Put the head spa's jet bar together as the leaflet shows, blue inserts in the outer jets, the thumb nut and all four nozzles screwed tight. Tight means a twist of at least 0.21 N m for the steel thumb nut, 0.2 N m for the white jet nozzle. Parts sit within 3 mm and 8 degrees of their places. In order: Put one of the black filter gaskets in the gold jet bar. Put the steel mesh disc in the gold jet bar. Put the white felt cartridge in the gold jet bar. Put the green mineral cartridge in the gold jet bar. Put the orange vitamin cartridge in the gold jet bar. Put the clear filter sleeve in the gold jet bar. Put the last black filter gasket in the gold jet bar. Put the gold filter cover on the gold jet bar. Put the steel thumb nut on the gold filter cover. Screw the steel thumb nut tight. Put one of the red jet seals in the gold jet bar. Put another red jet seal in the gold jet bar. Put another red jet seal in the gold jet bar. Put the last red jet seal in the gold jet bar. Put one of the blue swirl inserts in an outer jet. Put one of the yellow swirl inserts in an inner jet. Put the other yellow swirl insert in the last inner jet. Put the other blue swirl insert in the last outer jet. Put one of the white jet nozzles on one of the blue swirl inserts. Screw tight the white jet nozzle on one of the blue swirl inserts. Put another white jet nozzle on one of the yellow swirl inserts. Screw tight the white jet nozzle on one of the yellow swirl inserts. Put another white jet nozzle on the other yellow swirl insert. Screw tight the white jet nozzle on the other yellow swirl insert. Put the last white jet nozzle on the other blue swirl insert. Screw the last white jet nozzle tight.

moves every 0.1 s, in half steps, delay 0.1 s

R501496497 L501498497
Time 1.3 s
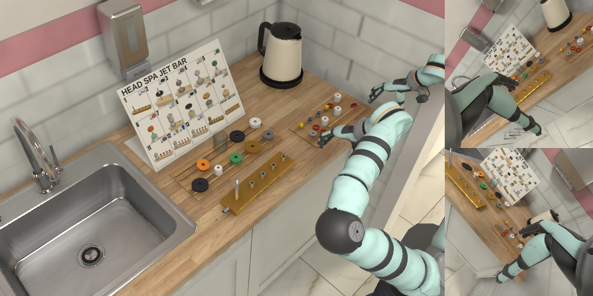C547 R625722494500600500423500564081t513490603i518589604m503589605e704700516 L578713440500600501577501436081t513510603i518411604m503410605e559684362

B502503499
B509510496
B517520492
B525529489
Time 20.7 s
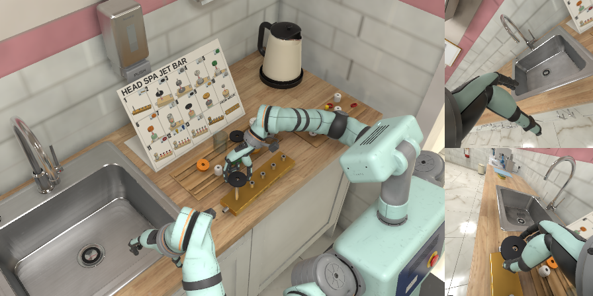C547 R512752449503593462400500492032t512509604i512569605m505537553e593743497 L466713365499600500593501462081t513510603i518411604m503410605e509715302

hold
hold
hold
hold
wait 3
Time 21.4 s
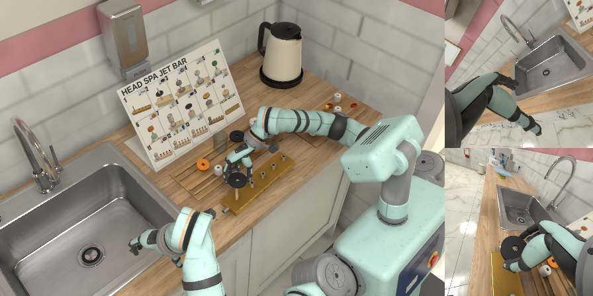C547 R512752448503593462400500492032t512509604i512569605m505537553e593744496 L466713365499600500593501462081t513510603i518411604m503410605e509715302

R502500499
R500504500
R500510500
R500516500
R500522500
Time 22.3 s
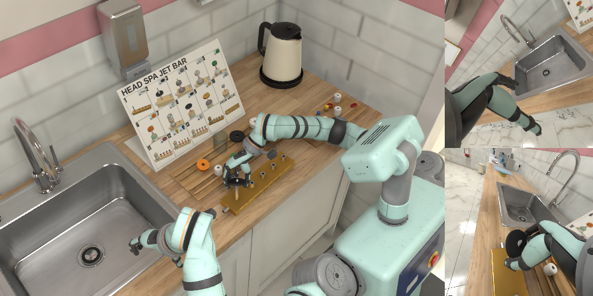C547 R511760448503593462400500492023t513514604i513562605m505537553e594749496 L466713365499600501593501462081t513510603i518411604m503410605e509715302

R504562500m500499503
R503576498t500500501i499501500m501498504
R498500505499500498500m501498506
hold
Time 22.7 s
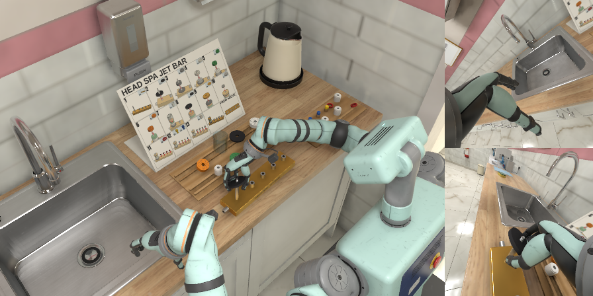C547 R510761448500593464400496491020t513517604i513561605m505538552e594751496 L467713364498600501593502462081t513510603i518411604m503410605e509715302

hold
Rm500500504
R506498494
Rt500498500i500505501m500500504
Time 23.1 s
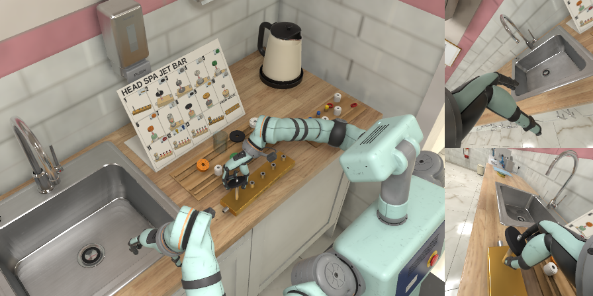C547 R510761450500593463400497492021t513515605i513561605m506537556e594751496 L466713366499600500593501462081t513510603i518411604m503410605e509715302

Rt500497500m500500505
Rt500497499i500504500
Rt500498500m499500505
Rt500499500m499500506
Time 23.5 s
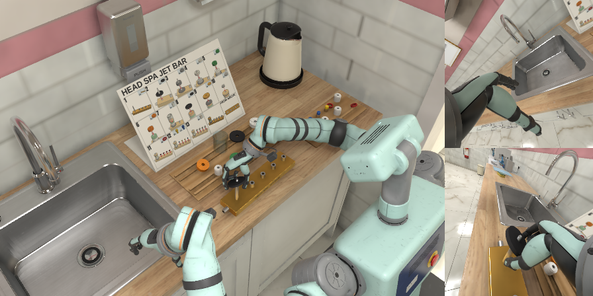C547 R510761449500593463400497492025t513513605i512565606m506537557e594751496 L466713365499600500593501462081t513510603i518411604m503410605e509715302

Rt500499500i500502500m499500507
R503500496t500494500i500507500m500501508
R504496495t500493500i500508500m500501509
R505494493499500498500m500501509
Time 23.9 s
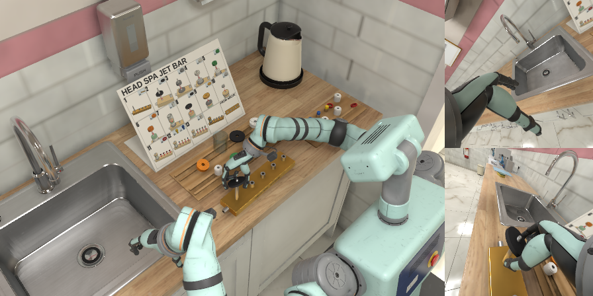C547 R510761449500593463400497492028t513511604i512568605m505536560e594751496 L466713365499600500593501462081t513510603i518411604m503410605e509715302

R505494493499500494500t500499500i501500500m500502508
R507494492t500499500i500499500
R507492492m500501505
R506494490i500501500m500501503
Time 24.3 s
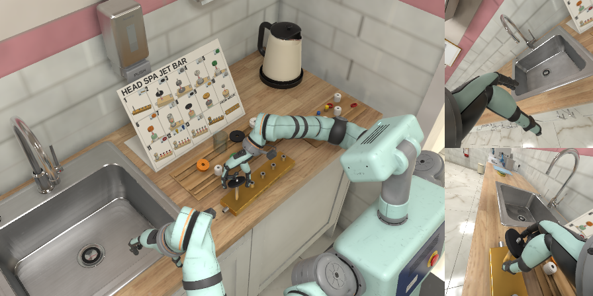C547 R511759449503593462400500492036t512506605i513572605m505537566e594749496 L466713365499600500593501462081t513510603i518411604m503410605e509715302

R505496493m500501502
Rt500501500m500501501
R504498495
Rm500500499
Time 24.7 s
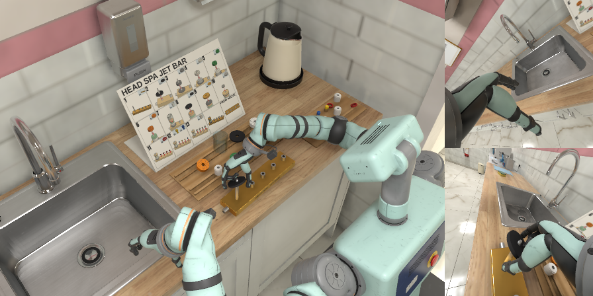C547 R511759448503593462400500492037t512505605i513573605m505538568e594748496 L466713365499600500593501462081t513510603i518411604m503410605e509715302

hold
Rm500499498
Rm500499498
Rm500499498
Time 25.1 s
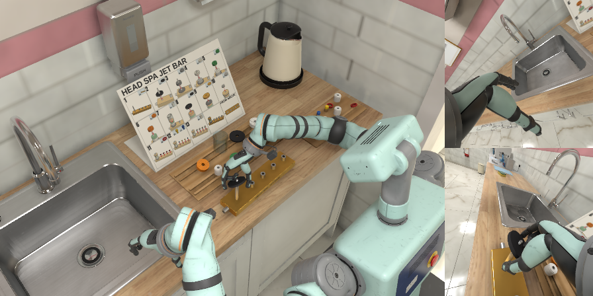C547 R511759448503593462400500492037t513506605i513573605m505538566e593748496 L466713365499600500593501462081t513510603i518411604m503410605e509715302

Rm500499498
Rm500499497
Rm500499497
Rm500499497
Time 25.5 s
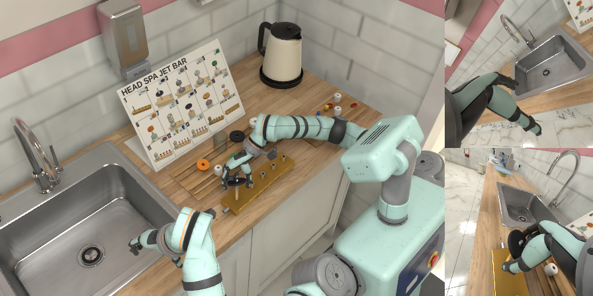C547 R511759448503593462400500492036t513506605i513573605m505537564e593748496 L466713365499600500593501462081t513510603i518411604m503410605e509715302

Rm500500499
Rm500500501
hold
R503500501
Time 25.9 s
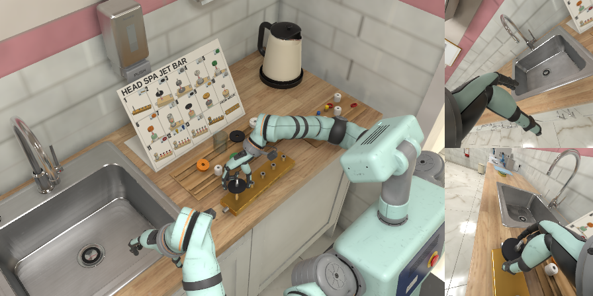C547 R511759448503593462400500492036t513506605i513573605m505536562e594748496 L466713365499600500593501462081t513510603i518411604m503410605e509715302

R504508500
R504516500
R504522503
R504526503
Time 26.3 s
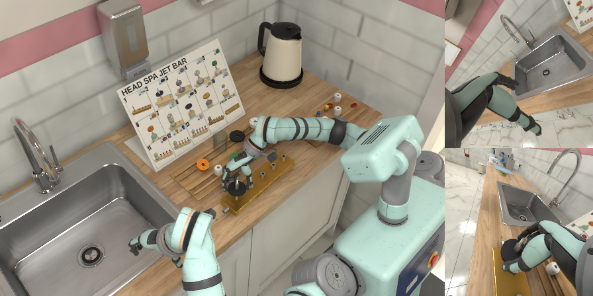C547 R511762448503593462400500492036t513506605i513573605m505536563e594751496 L466713365499600500593501462081t513510603i518411604m503410605e509715302

R503524501
R503520501
R504522500
R504522500
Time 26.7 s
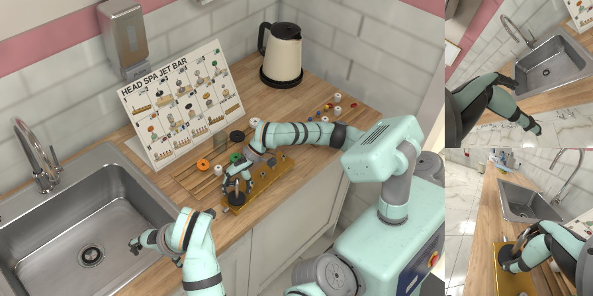C547 R511767448503593462400500492036t513506605i513573605m505536563e595754496 L466713365499600500593501462081t513510603i518411604m503410605e509715302

R503520501
R502516499
R502508499
hold
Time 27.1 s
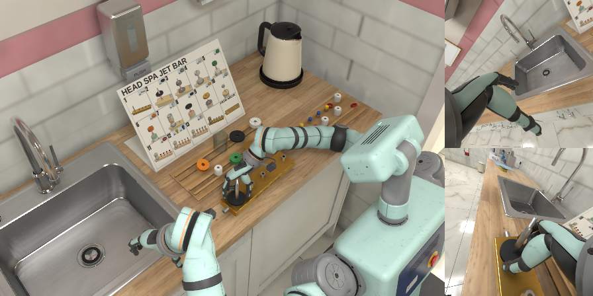C547 R511772448503593462400500492036t513506605i513573605m505536563e596757495 L466713365499600500593501462081t513510603i518411604m503410605e509715302

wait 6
Rt500497500i500503500
R504498500t500493500i500506500
Rt500492500
Rt499492499
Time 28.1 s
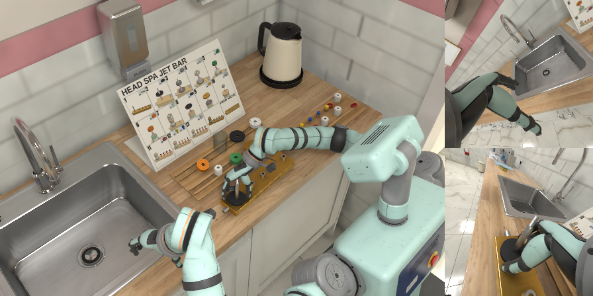C547 R511772448503593462400500492042t513503605i513577605m505536563e596757495 L466713365499600500593501462081t513510603i518411604m503410605e509715302

hold
hold
R502480499t500502500
R502458499
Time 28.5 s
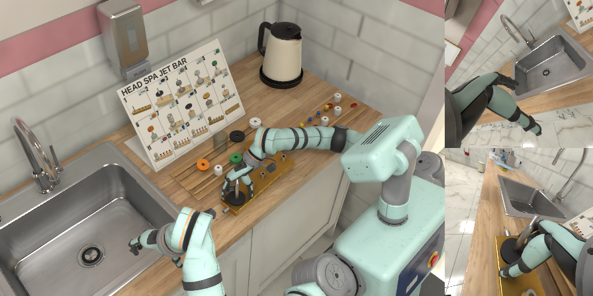C547 R511772448503593462400500492048t512497604i513579605m505536563e596757495 L466713365499600500593501462081t513510603i518411604m503410605e509715302

R505442497
R507432496
R503428498e486458499
R501430502e485460494
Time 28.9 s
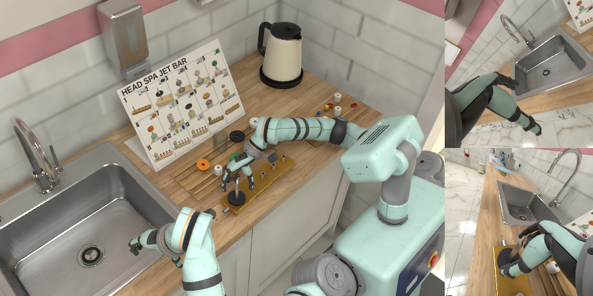C547 R512759448503593462400500492046t513499604i513579605m505536563e595749497 L466713365499600500593501462081t513510603i518411604m503410605e509715302

R504440503
R505452502
R504472500
hold
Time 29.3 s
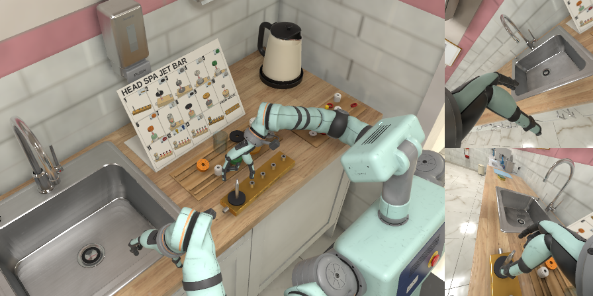C547 R512748448503593462400500492046t513499604i513579605m505536563e593741496 L466713365499600500593501462081t513510603i518411604m503410605e509715302

R504496500
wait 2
Ri501502500m500500503
Rt500497501i503505501m499504519
Rt500493500i505508500m499524537
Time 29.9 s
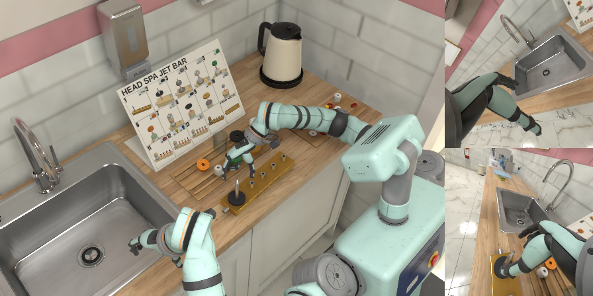C547 R512748448503593462400500492048t512498604i514581606m505536568e593740496 L466713365499600500593501462081t513510603i518411604m503410605e509715302

Rt500491499i506508499m500544537
Ri503505499m501544523
Ri502502499m501533507
Rm501517501
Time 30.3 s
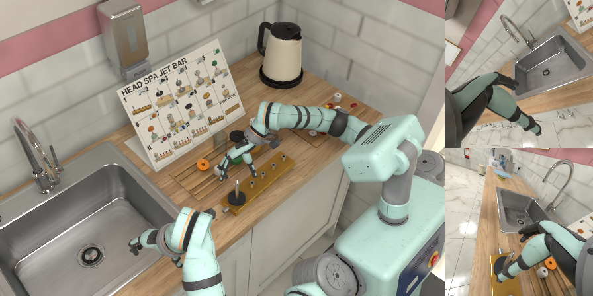C547 R512748448503593462400500492080t512490603i519588605m505578606e593740496 L466713365499600500593501462081t513510603i518411604m503410605e509715302

R503496501i501501500
R504496503t500501501i501498501m500501500
R509490516500502500500i500498501
R518486536500506500500t500502501i500494501m500498499
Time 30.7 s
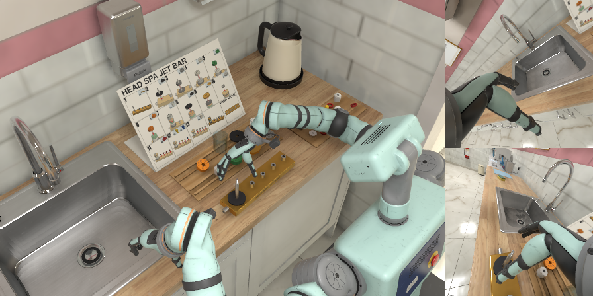C547 R512747449503593462400500492081t512490603i520588605m505589606e593740497 L466713365499600500593501462081t513510603i518411604m503410605e509715302

R529498559500512500500t500506501m500496499
R538514580500518500500t500508501i500494500m500494500
R544520586502520499500t500511501i500491500m500490500
R545518585502518499500t500509500i500496500m500489500
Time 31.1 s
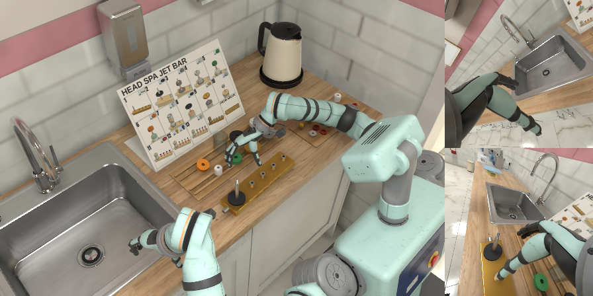C547 R519749466498593462400500505070t512498605i520579606m505582605e605742505 L466713365499600500593501462081t513510603i518411604m503410605e509715302

R543522584502518499500t500507499i500496500m500495500e558524525
R540528583502518499500t500501499i500501500
R537528582502518499500i500495500m500496500
R534526582502518499500t500501500i500499500m500498500
